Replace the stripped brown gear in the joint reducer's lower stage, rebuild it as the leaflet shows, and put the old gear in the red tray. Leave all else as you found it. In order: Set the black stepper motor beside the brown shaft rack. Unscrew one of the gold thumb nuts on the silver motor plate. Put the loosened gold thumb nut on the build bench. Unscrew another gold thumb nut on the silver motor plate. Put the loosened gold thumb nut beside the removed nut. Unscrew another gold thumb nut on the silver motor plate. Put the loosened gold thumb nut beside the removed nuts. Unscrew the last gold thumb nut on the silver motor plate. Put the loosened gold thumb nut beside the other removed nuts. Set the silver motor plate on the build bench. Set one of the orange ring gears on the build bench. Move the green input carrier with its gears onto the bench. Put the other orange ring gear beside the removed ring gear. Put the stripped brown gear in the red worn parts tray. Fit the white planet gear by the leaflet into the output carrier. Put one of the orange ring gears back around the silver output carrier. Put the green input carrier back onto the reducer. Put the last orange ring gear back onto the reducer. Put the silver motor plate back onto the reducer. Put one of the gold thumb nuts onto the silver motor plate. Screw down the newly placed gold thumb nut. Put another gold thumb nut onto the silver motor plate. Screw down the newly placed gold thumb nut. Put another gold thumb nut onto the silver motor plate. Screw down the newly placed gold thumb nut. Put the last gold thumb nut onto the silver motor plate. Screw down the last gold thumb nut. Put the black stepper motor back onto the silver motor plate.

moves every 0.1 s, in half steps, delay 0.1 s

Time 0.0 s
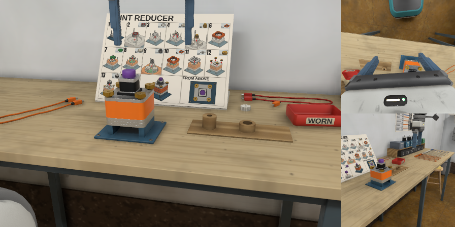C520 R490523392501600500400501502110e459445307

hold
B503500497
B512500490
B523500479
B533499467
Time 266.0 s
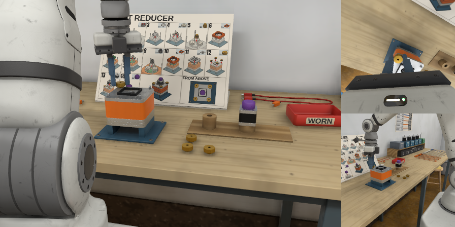C520 R466558452499600501596501526024e462452370

hold
R500500498500468500500
R500498498500434500500
R500498498500408500500
R502498498500396500500
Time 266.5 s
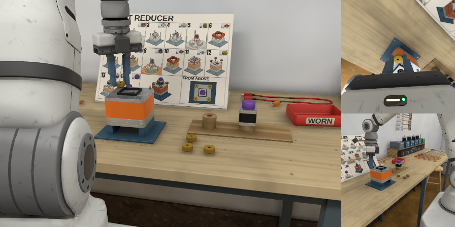C520 R466558452499600500585501553024e462452370

R502498498500390500500
R502498500500388500500
R502498500500388498500
R504498500500388498500
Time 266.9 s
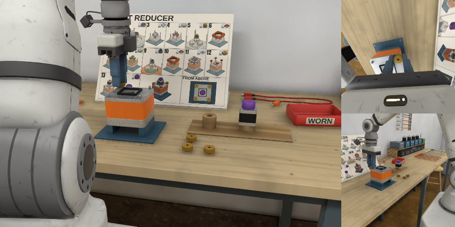C520 R466558452498600499525501597024e462452370

R504498500500388500500
R504498502500388500500
R504498502500388498500
R504498504500388498500
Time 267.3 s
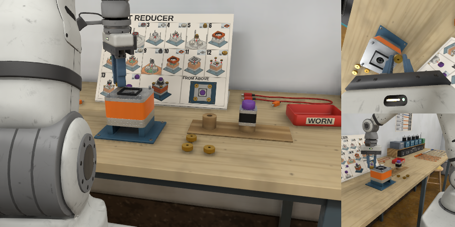C520 R465558452499600498449501586024e462453370

R504498504502388498500
R502498504502388500500
R501498506502388500500
R500498504500388500504
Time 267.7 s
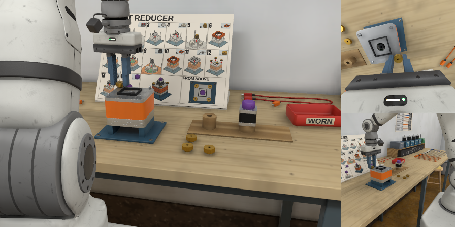C520 R466558451501600498403501526024e462453371

R500498504502388500500
R500498502502390500500
R500498502502390500500
R500498502500388500500
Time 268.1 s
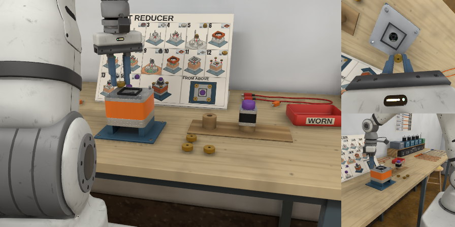C520 R466558451501600500413501451023e462453371

R498498502500388500500
R498498502500390500500
R498498502500390500500
R498498502500390502500
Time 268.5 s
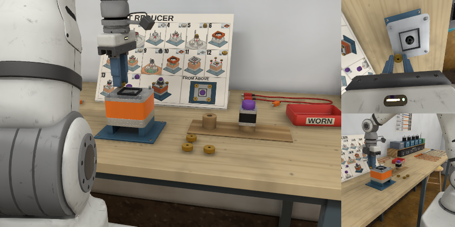C520 R466558451501600501473501404023e462453370

R498498502500390502500
R498498502500390500500
R498498502502388500500
R500498502500390500500
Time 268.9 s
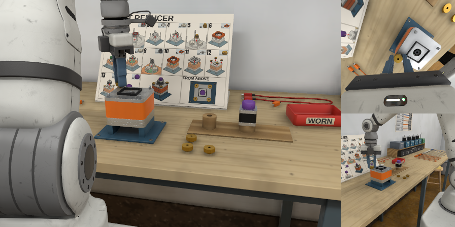C520 R466557451501600501548501412023e462453370

R500498502500400502500
R500498502500416500500
R500498502502450500500
R500498502502480500500
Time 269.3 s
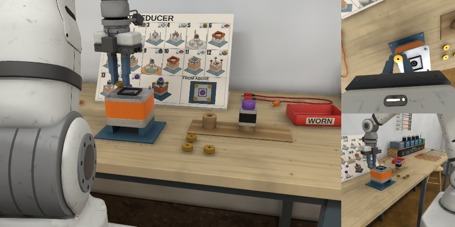C520 R466557452499600501592501462023e462452370

hold
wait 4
R500498502500500500514
R500498502500500500509
hold
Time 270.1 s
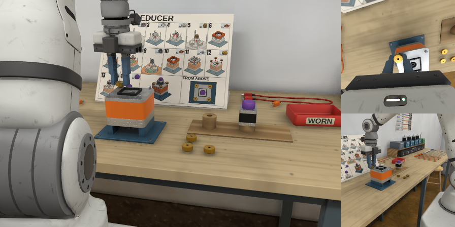C520 R466557452499600501593501464023e462452370

hold
R500500498500518500500
R500500498500550500500
R500500498500580500500
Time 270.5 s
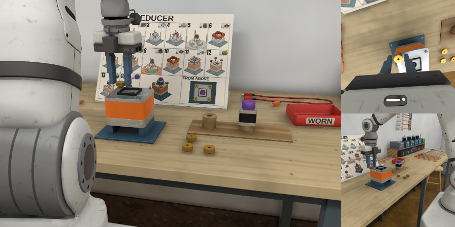C520 R466557452499600501592501460032e462452370

R500500500500598500500
R500500500500606500500
R500500500500608500500
R500500500500610500500
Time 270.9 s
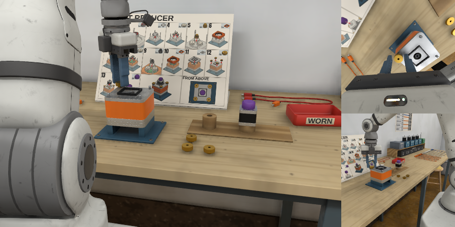C520 R466557452500600501550501413032e462452370

R500500500500610500500
R500500500500610500500
R500500498500610500500
R500500498500610500500
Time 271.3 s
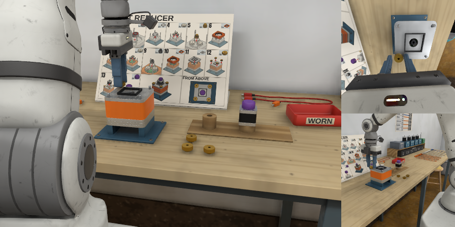C520 R466557452501600501475501403032e462453371

R500500498500610500500
R500500500500610500500
R500500500500610500500
R500500500500610500500
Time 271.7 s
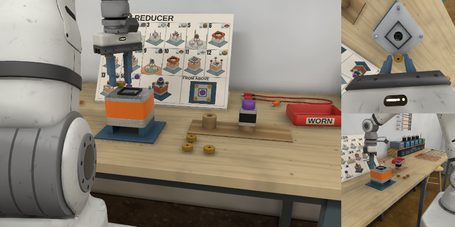C520 R466558452501600500414501449032e462453370

R500500500500610500500
R500500500500610500500
R500500500500610500500
R498498500500610500500
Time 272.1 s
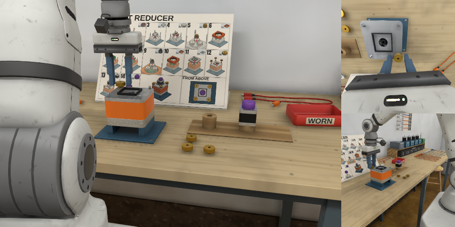C520 R466558452501600499403501524032e462453371

R498498500500610500500
R500498500500610500500
R500500500500610500500
R500500500500610500500
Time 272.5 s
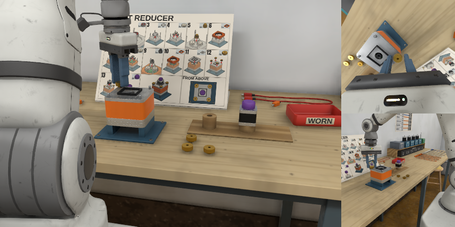C520 R466557452500600498448502585032e462453371

R500500500502610500500
R500500500502610500500
R500500500500610500500
R500500500500610500500
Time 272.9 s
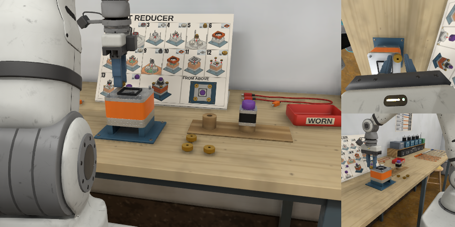C520 R466557452499600499523501597032e462452370

R500500500500610500500
R500500500500604500500
R500500500500594500500
R502500500500568500500
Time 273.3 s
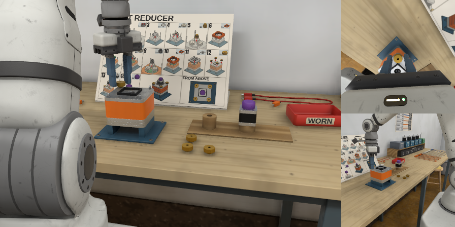C520 R466558452499600500584501555032e462453370

R500498500500534500500
R500498500
hold
hold
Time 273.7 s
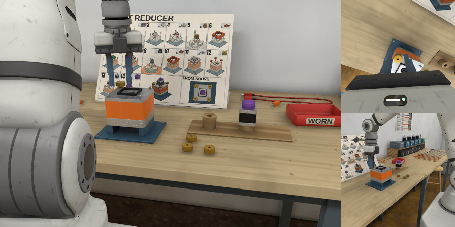C520 R466558452499600500596501526032e462453370

R500500500500500500495
hold
hold
R500500500500500500495
hold
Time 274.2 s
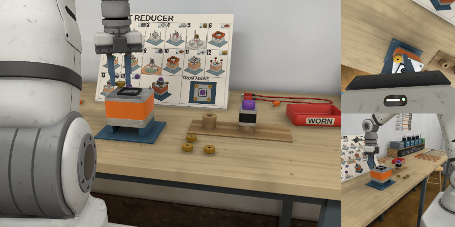C520 R466558452499600500596501526027e462453370

R502500500500500500495
hold
R502500500500500500495
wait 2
R502500500500468500500
R500500498500434500500
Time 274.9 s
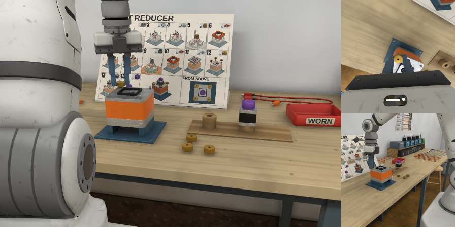C520 R466558452498600500596502527024e462453370

R500500500500406500500
R500500500500396500500
R502500500500390500500
R502500500500390500500
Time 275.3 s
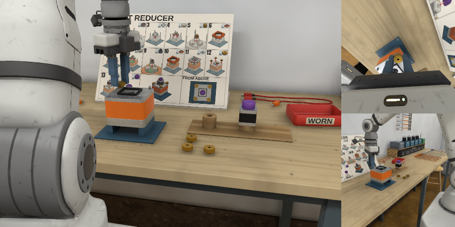C520 R466558452499600499559502581024e462453371

R502500500500390500500
R502500500500390500500
R502500502500390500500
R502500502500390500500
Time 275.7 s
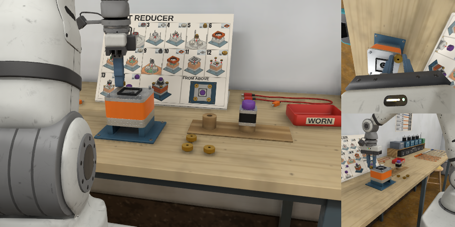C520 R466558452500600498485502599024e462453370

R502500502500390500500
R502500502502390500500
R502500504502390500500
R502500504502390500500
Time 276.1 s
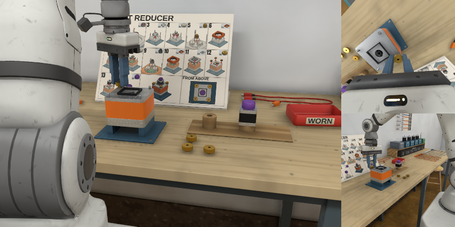C520 R466557452500600498420501560024e462453371

R502500504500390500500
R502500504500390500500
R500500504502388500504
R500500504502388500500
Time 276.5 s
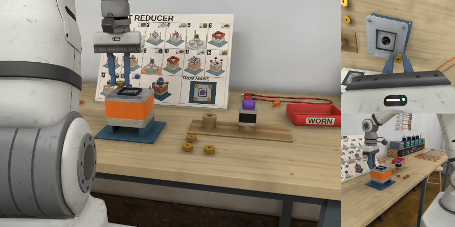C520 R466557451501600499401501487024e462453371

R500500504502390500500
R498500504500390500500
R498500504500390500500
R498500504500390500500
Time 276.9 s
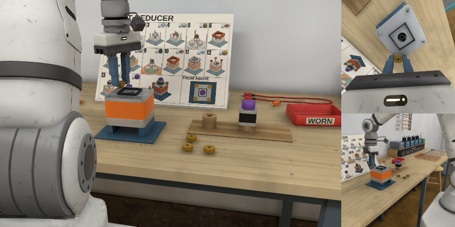C520 R466557451502600500439501421024e462453371

R498500504502390502500
R498500504500390502500
R496500502500390502500
R496500502502390500500
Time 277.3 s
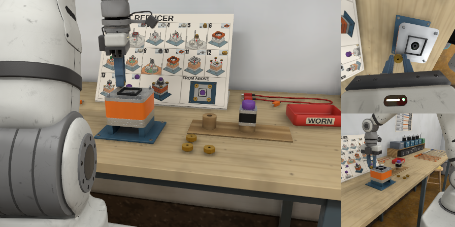C520 R466557451501600501512501401024e462453371

R496500502502390500500
R496500502500390500500
R496500502500400502500
R498500500500416502500
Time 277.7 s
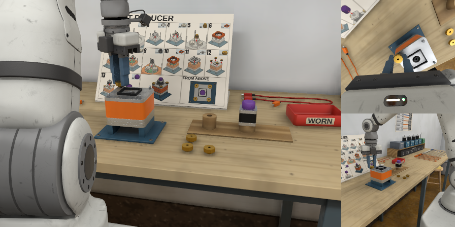C520 R466557452500600501578501437023e462452370

R498500500500448500500
hold
R498500500
hold
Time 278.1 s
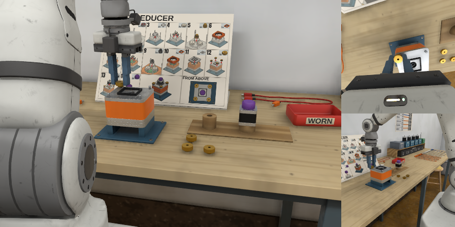C520 R466557452499600501593501464023e462452370

hold
hold
hold
R498500500500500500515
R498500500500500500509
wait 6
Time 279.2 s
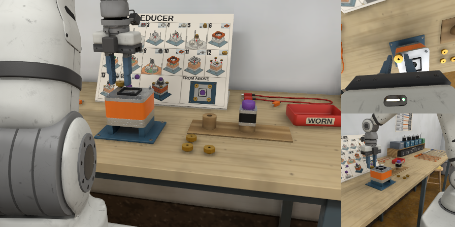C520 R466557452499600501593501464032e462452370

R500498500500518500500
R500498500500548500500
R500500500500578500500
R500500500500598500500
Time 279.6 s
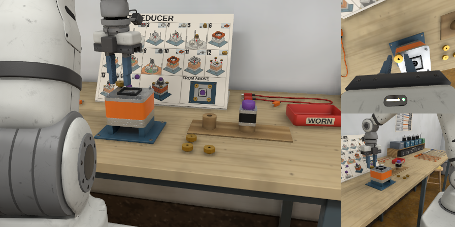C520 R466557452500600501587501450032e462452370

R500500500500608500500
R500500500500610500500
R500500500500610500500
R500500500500610500500
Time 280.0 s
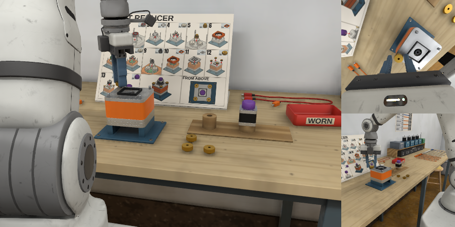C520 R466557452500600501532501405032e462453370

R500500498500610500500
R500500498500610500500
R500500500500610500500
R500500500500610500500
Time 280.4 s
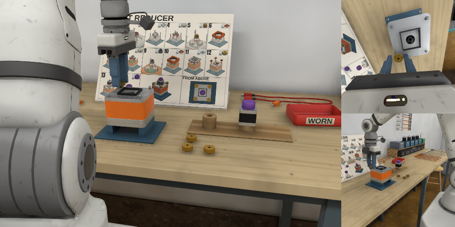C520 R466557452501600501456501410032e462453371

R500500500500610500500
R500500500500610500500
R500500500500610500500
R500500500500610500500
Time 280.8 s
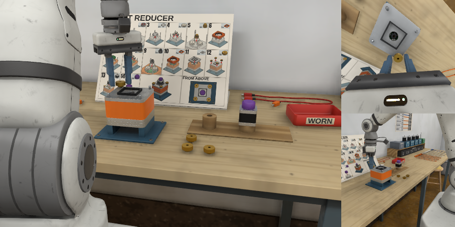C520 R465557452501600500406501467032e462453371

R500500498500610500500
R500500500500610500500
R500500500500610500500
R500498500500610500500
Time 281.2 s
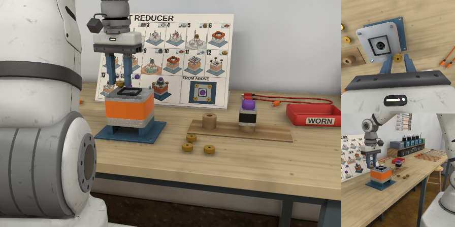C520 R466558452501600499409501542032e462453371

R500498498500610500500
R500500500500610500500
R500500500500610500500
R500500502500610500500
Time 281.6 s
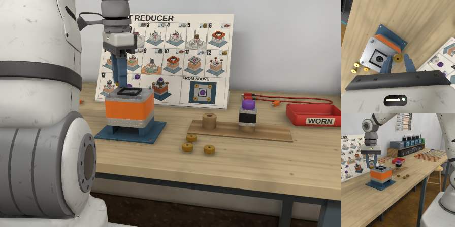C520 R466557452500600498465502594032e462453371

R500500500502610500500
R500500500502610500500
R500500500500610500500
R500500500500610500500
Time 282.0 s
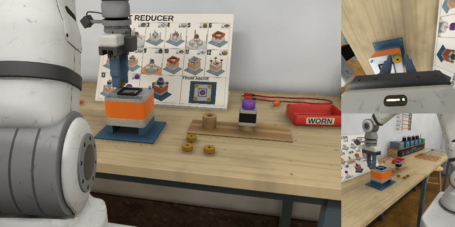C520 R466558452499600499541501591032e462452370

R500500500500604500500
R500498500500594500500
R500498500500568500500
R500500500500534500500
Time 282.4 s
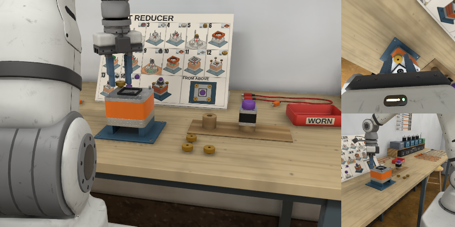C520 R466558452498600500591501540032e462452370

hold
hold
R500500500500500500495
hold
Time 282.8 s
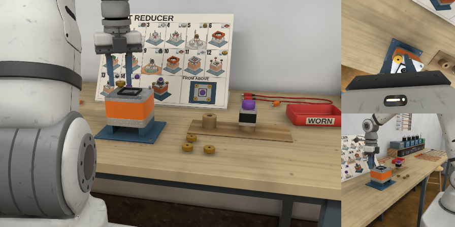C520 R466558452498600500597501526032e462452370

hold
R500500500500498500495
hold
R500498500500500500495
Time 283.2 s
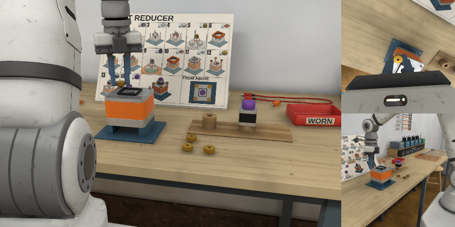C520 R466558452498600500596501527024e462452370

hold
R500498500500500500495
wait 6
R500498500500468500500
R500498500500434500500
R500498500500408500500
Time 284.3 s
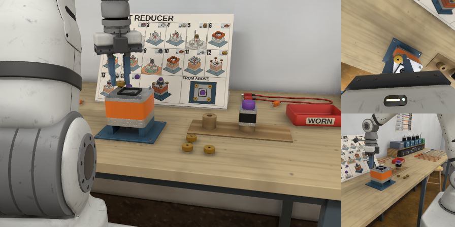C520 R466558452498600500592501540024e462453370

R500498500500396500500
R500498500500390500500
R500498500500390500500
R502498500500390500500
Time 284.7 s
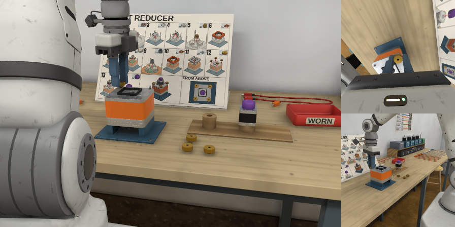C520 R466558452499600499542501591024e462453370

R502498500500390500500
R502498502500390500500
R502498502500390500500
R502498502500390500500
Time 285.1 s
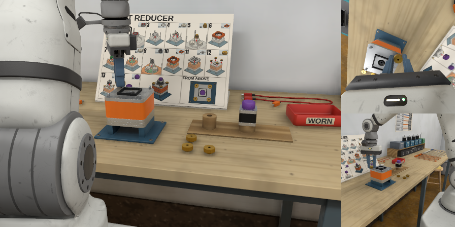C520 R466558452500600498466502594024e462453371

R502498502502390500500
R502498504502390500500
R502498504502390500500
R502496504502390500500
